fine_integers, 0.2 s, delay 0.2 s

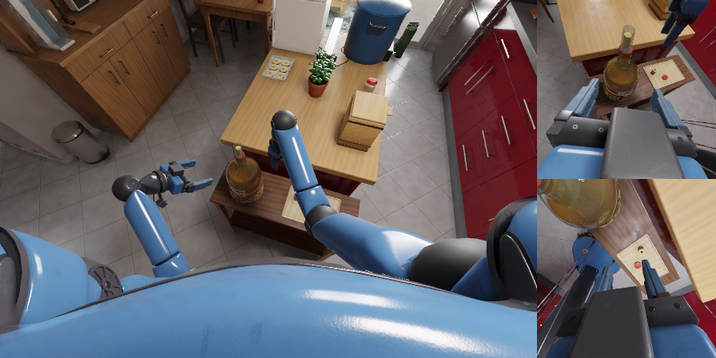R 545 -68 1056, 0 0 -100, 69 -72 0, 53. L 469 224 1124, 53 -63 -57, -77 -64 0, 94. Camera 95 -3 1752, 47 -2 -88, -4 -100 0
54528,-6783,105624,-29107,-11739,-41,5330,46915,22366,112397,22534,-10507,11741,9400

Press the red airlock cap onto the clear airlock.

51139,-11358,99782,-29123,-11745,-15,5728,46927,22371,112393,22539,-10507,11742,9400
